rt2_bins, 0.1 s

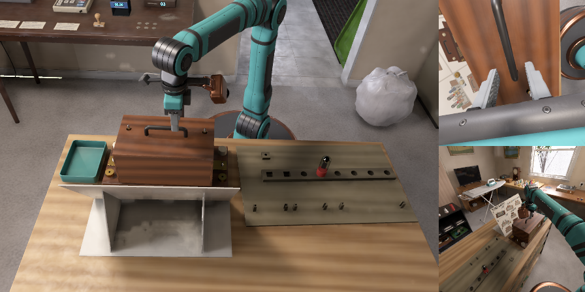R 519 -369 212, 0 0 -100, -99 11 0, 40. Camera 1329 -367 954, -68 11 -72, 11 99 5

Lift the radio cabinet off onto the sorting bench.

0 128 123 122 128 128 128 162
